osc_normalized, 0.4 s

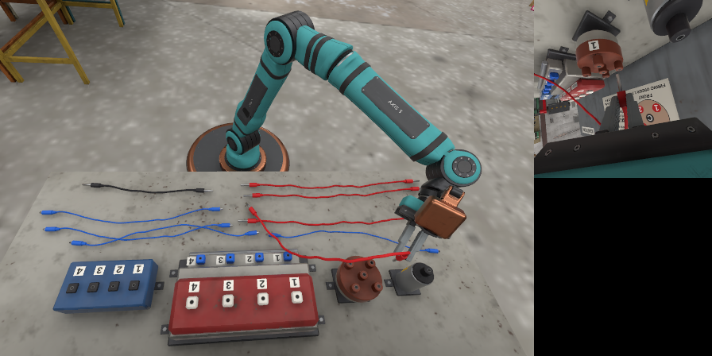R 872 50 184, 42 -76 -49, 87 49 0, 13. Base. Camera 892 -355 720, -50 32 -81, 44 89 8

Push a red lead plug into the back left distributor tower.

[0.110, -0.193, -0.084, -0.039, -0.019, 0.016, 1.00, 0.000, 0.000, 0.000]
